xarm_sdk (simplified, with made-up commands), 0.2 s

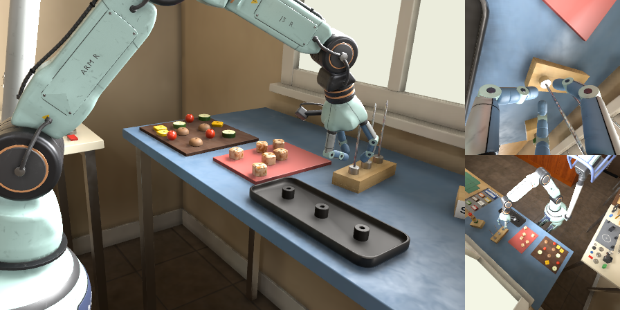R 610 50 77, 35 12 -93, 87 31 37, 32, tips 0 -16 133, 24 14 147, -24 14 146. Base. Camera 108 -740 405, 26 90 -35, 96 -27 3
arm.set_servo_cartesian([609.7, 50.4, 76.9, 158.1, 0.1, 109.6])
arm.set_gripper_position(190)
arm.move_thumb(0.0, -15.9, 132.9)
arm.move_index(24.2, 13.7, 146.6)
arm.move_middle(-24.3, 13.8, 146.2)
base.move(0.0, 0.0, 0.0)

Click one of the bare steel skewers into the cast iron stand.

arm.set_servo_cartesian([617.4, 53.4, 53.9, 157.9, 0.2, 109.5])
arm.set_gripper_position(189)
arm.move_thumb(0.0, -16.0, 132.9)
arm.move_index(24.1, 13.7, 146.7)
arm.move_middle(-24.0, 13.9, 146.6)
